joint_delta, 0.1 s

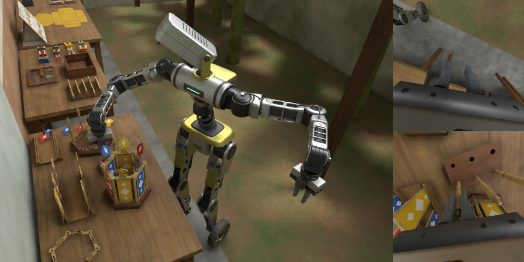R joints 46 53 -54 97 65 -92 -28, 442 -299 154, 0 0 -100, -89 45 0, 11. L joints 81 113 -74 94 94 -98 -33, 219 612 342, 0 0 -100, 26 97 0, 27. Torso joints 476. Base. Camera 1058 740 1233, -62 -46 -63, -63 77 5

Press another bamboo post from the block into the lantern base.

R515506509513514476505489 B500500500
